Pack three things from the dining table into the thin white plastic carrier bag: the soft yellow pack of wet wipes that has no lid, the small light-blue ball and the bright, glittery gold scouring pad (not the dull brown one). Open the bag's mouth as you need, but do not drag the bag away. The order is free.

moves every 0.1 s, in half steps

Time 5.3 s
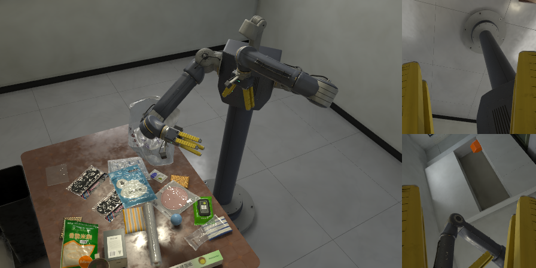C541 R526751519592508462516581556110e464796611 L566736586500600500424500565110e643691550

R609576464519488538500e526454443
R602576471517490539500e527454445
R591576476516492540500
R577576481514492541500
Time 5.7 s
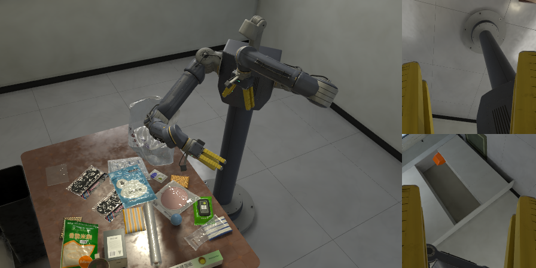C541 R548768512588538472489574567110e470787600 L566736586500600500424500565110e643691550

R562576484512494543500
R550572485510496542500
R540570487508496540500
R528566488507498541500
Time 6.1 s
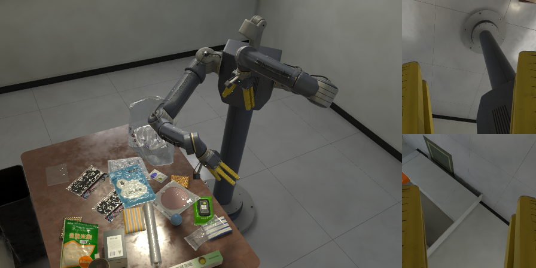C541 R560787508571568480463560571110e476778591 L566736586500600500424500565110e643691550

R516562489504500541500
R509556489503500539500
R499552488503500539500e521452474
R494546487502502538500e519452475
